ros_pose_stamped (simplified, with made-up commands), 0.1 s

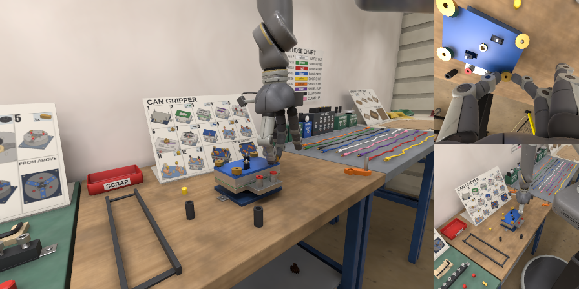R 397 123 100, 2 -1 -100, 65 -76 2, 19, tips 0 -23 176, 30 106 172, 0 20 178, -30 103 173. Base. Camera -57 367 241, 96 -19 -22, -21 -98 -6
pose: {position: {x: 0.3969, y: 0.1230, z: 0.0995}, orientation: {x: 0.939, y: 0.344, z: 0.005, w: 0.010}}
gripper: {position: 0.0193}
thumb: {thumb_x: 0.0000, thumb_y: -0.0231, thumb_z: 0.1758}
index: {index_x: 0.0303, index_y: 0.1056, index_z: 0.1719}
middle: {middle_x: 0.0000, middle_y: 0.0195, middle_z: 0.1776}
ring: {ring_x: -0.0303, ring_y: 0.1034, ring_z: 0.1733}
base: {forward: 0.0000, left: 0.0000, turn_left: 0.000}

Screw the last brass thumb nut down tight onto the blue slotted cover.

pose: {position: {x: 0.3955, y: 0.1034, z: 0.0994}, orientation: {x: 0.939, y: 0.343, z: 0.003, w: 0.009}}
gripper: {position: 0.0238}
thumb: {thumb_x: 0.0000, thumb_y: -0.0247, thumb_z: 0.1748}
index: {index_x: 0.0303, index_y: 0.1073, index_z: 0.1714}
middle: {middle_x: 0.0000, middle_y: 0.0234, middle_z: 0.1775}
ring: {ring_x: -0.0303, ring_y: 0.1037, ring_z: 0.1734}
base: {forward: 0.0000, left: 0.0000, turn_left: -0.001}
